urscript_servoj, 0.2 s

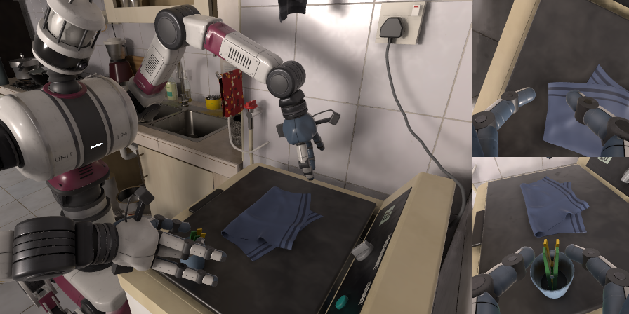R joints 101 51 99 99 -53 -40 46, 650 -69 77, 23 88 -42, 97 -26 0, 33, tips 0 -26 145, 23 102 130, 0 24 146, -23 101 130. L joints 157 -3 -7 76 2 -47 106, 733 281 82, 29 10 -95, 33 -95 0, 33, tips 0 27 145, 23 -100 131, 0 -24 147, -23 -100 131. Torso joints 126. Camera 988 -352 459, -55 70 -46, 80 60 -3
servoj([1.7610, 0.8863, 1.7300, 1.7350, -0.9278, -0.6976, 0.7952]) # right
rq_move(189) # right
set_thumb([0.000, -0.026, 0.145]) # right
set_index([0.023, 0.102, 0.130]) # right
set_middle([0.000, 0.024, 0.146]) # right
set_ring([-0.023, 0.101, 0.130]) # right
servoj([2.7371, -0.0499, -0.1167, 1.3250, 0.0335, -0.8252, 1.8432]) # left
rq_move(188) # left
set_thumb([0.000, 0.027, 0.145]) # left
set_index([0.023, -0.100, 0.131]) # left
set_middle([0.000, -0.024, 0.147]) # left
set_ring([-0.023, -0.100, 0.131]) # left
set_torso([0.126])

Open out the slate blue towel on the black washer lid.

servoj([1.7699, 0.8861, 1.7296, 1.7348, -0.9260, -0.7016, 0.8013]) # right
set_index([0.023, 0.102, 0.129]) # right
set_ring([-0.023, 0.102, 0.130]) # right
servoj([2.7370, -0.0494, -0.1166, 1.3246, 0.0336, -0.8261, 1.8430]) # left
set_thumb([0.000, 0.026, 0.145]) # left
set_index([0.023, -0.103, 0.128]) # left
set_middle([0.000, -0.025, 0.147]) # left
set_ring([-0.023, -0.104, 0.128]) # left
